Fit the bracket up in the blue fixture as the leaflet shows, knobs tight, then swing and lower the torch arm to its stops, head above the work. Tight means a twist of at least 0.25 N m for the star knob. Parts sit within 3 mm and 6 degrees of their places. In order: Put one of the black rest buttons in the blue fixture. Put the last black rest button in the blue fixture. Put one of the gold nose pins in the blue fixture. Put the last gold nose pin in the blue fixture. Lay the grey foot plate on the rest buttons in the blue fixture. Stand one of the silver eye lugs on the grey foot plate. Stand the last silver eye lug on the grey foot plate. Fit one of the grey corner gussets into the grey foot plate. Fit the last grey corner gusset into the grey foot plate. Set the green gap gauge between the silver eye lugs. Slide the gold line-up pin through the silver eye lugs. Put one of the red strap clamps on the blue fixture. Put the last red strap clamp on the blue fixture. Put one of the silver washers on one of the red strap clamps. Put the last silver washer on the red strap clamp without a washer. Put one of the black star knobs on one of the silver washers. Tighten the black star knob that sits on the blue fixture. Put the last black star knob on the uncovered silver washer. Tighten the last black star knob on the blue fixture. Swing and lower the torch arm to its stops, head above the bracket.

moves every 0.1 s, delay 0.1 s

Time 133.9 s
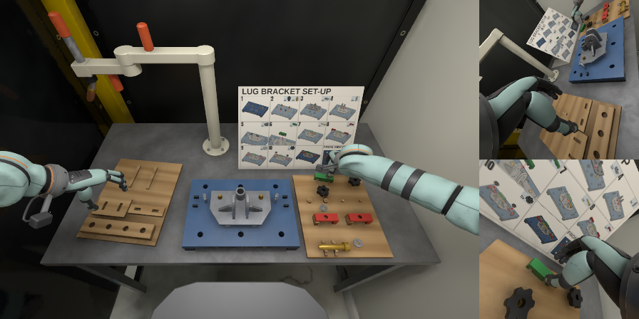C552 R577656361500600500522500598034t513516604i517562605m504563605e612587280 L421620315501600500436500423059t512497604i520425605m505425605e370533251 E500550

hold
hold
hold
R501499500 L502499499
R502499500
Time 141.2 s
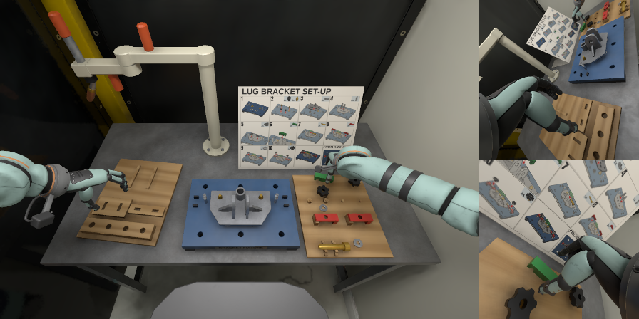C552 R577658361500600500523500597044t513501605i513579607m505537562e611588280 L422620315500600499436500423059t513497604i520425605m505425605e370533251 E500550

R500503498t500510500i500494499
R500507498t500509499i500491499
R500510499t500502500i500490500
R500512499t500501500i500497500m500500499
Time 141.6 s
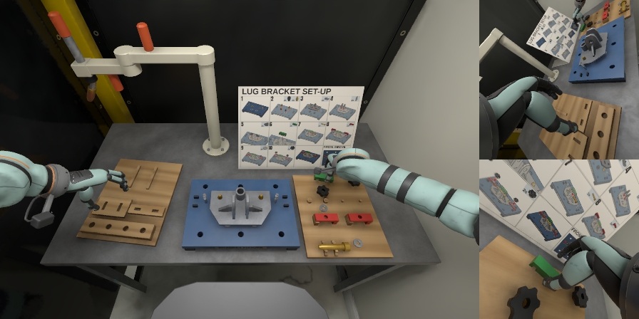C552 R577660361500600500523500597028t513513605i513570606m505536563e610589280 L422620315500600499436500423059t513497604i520425605m505425605e370533251 E500550

R500512499t500499500i500499500
R500507499t500501500i500498500
Rt500506499i500491499m500500499
Rt500501500i500499500m500500501 L500498499
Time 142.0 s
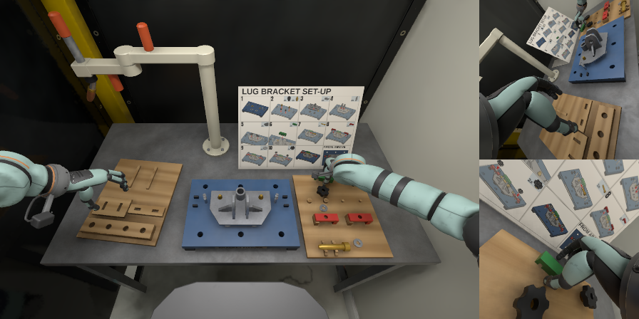C552 R577665361500600500523500597025t513514605i513565605m505536562e608592280 L422620315500600499436500423059t512497604i520425605m505425605e370533251 E500550

Rt500506499i500495499m500500499
Rt500501500i500499500m500500501
Rt500506500i500492500
Rt500510501i500490501
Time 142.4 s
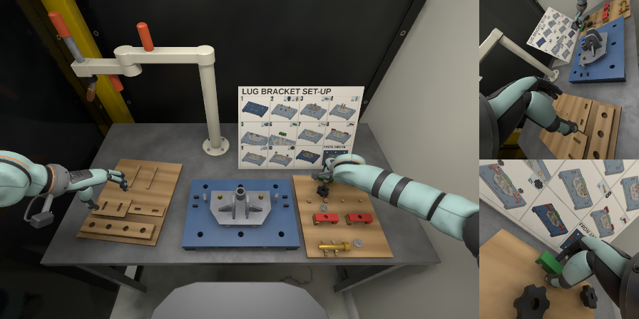C552 R577665361500600500523500597018t513518604i513560605m506536562e608592280 L422620315500600499436500423059t513497604i520425605m505425605e370533251 E500550

Rt500506500i500494500
Rt500506499i501495499m500500499
Rt501510497i502490496m500500497
Rt501513496i502487496
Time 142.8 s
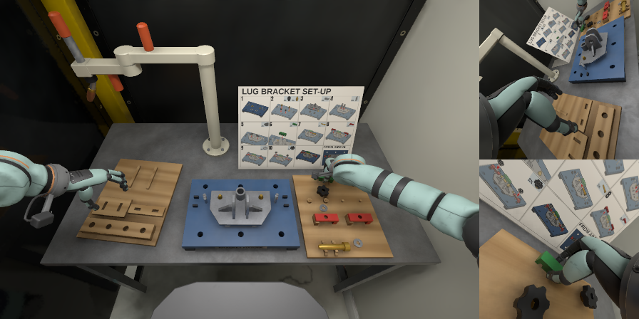C552 R577665361500600500523500597009t513524605i513554606m506536562e608592280 L422620315500600499436500423059t513497604i520425605m505425605e370533251 E500550

Rm500500497
Rt501513496i502488496m500500497
hold
Rm500500497
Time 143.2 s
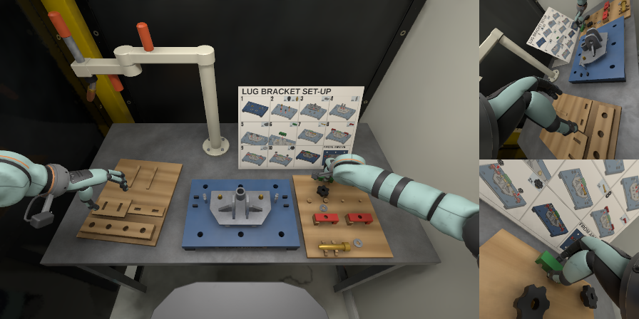C552 R577666361500600500523500597007t513525604i513552605m506537559e608592280 L422620315500600499436500423059t513497604i520425605m505425605e370533251 E500550

hold
R501496499
R501493499m500500498
R500490499
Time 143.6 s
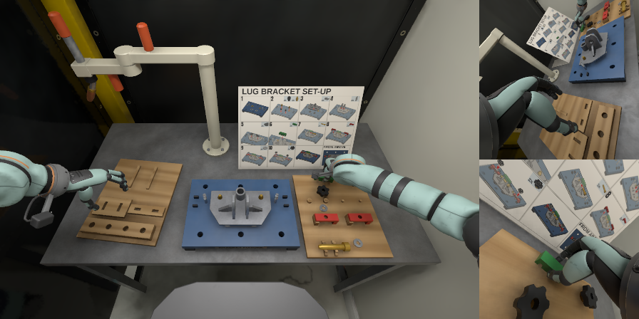C552 R577665361500600500523500597007t513525604i514552605m506537556e608591280 L422620315500600499436500423059t513497604i520425605m505425605e370533251 E500550

R499489499
R500491499m500501498
R501493499
hold
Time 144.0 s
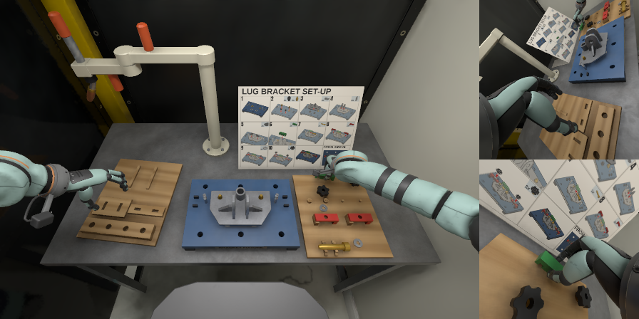C552 R577662361500600500523500597007t513525604i514552605m506537554e610590279 L422620315500600499436500423059t513497604i520425605m505425605e370533251 E500550

hold
hold
R499486499
R497471498e508485502
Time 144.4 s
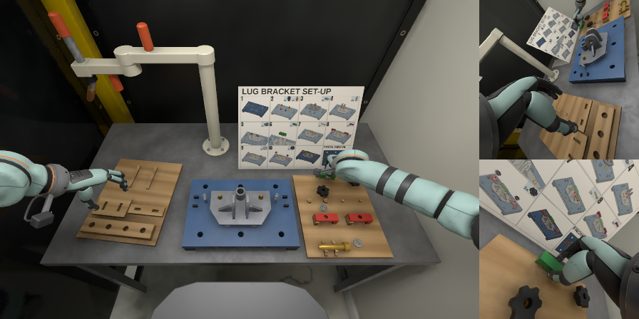C552 R577660360500600500523500597008t513525604i514552605m506538553e610590279 L422620315500600499436500423059t513497604i520425605m505425605e370533251 E500550

R491457495e511479503
R483448491500499500500
R473450485499498500500
R463456481499497500500
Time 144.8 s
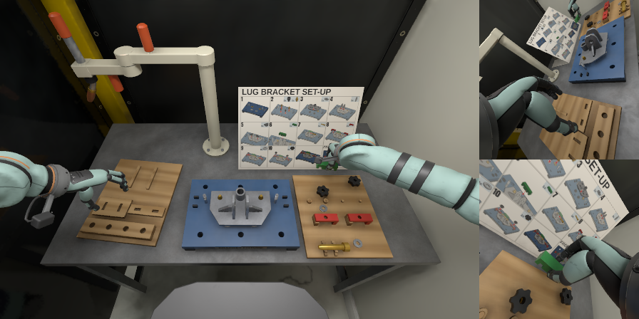C552 R571642358500600501522499598008t513525604i514553605m506538553e614582280 L422621315500600499436500423059t513497604i520425605m505425605e370533251 E500550

R454466477499496500500
R448476474499496500500t502512497
R445485473499496500500e479507518
R444492473500496500500e473511519
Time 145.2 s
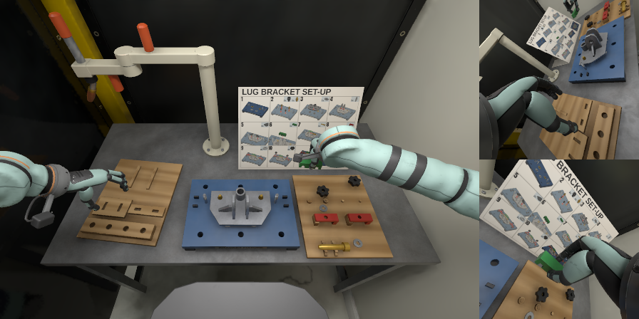C552 R551629348500600500517499599008t513525604i514552605m506538553e612581284 L422621315500600499436500423059t513497604i520425605m505425605e370533252 E500550

R444496472500496500500e468516518
R444498472499496500500e463517518
R444498472499495500500
R445499472500495500500
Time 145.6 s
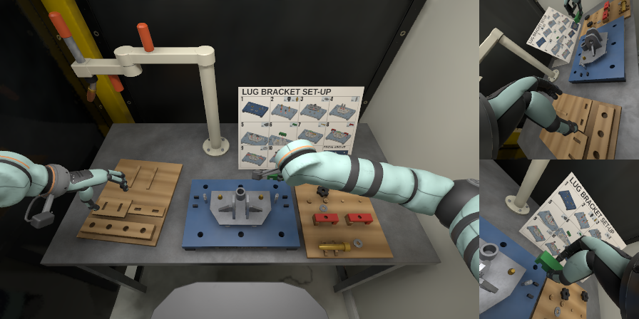C552 R526628336501600500510500599008t513525604i514552605m506538553e598587292 L422621315500600499436500423059t513497604i520425605m505425605e370533251 E500550

R449501474500496501500
R456503477500497501500
R470506483500497500500
R484508490
